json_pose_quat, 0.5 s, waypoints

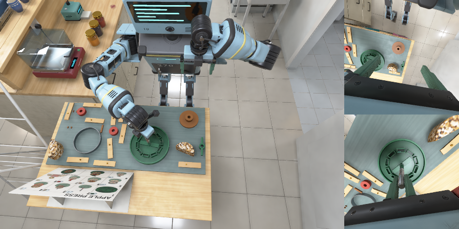R 569 -107 172, -1 0 -100, 56 83 0, 16. L 344 123 396, 0 0 -100, 0 100 0, 110. Base. Camera 893 87 1051, -45 -7 -89, -8 100 -4
{"right": {"position": [0.569, -0.107, 0.172], "rotation": [0.004, -0.291, -0.957, 0.001], "gripper": 0.016}, "left": {"position": [0.344, 0.123, 0.396], "rotation": [0.000, 0.000, 1.000, -0.001], "gripper": 0.110}, "base": [0.000, 0.000, 0.000]}

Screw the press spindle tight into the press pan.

{"right": {"position": [0.569, -0.108, 0.173], "rotation": [0.002, -0.706, -0.708, 0.004], "gripper": 0.000}, "left": {"position": [0.345, 0.123, 0.397], "rotation": [0.000, 0.000, 1.000, 0.000]}, "base": [0.000, 0.000, -0.001]}
